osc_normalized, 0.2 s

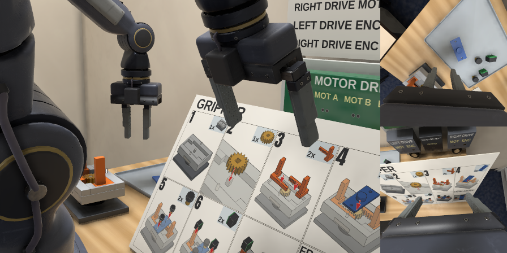R 352 -240 272, 43 0 -91, -1 -100 0, 110. L 475 268 141, 0 0 -100, 68 -74 0, 34. Base. Camera -29 -571 379, 61 76 -22, 79 -62 1

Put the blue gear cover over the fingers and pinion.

[0.000, 0.000, 0.000, 0.000, 0.000, 0.000, -1.00, 0.130, -0.028, -0.072, -0.007, 0.004, 0.200, 0.38, 0.000, 0.000, 0.000]
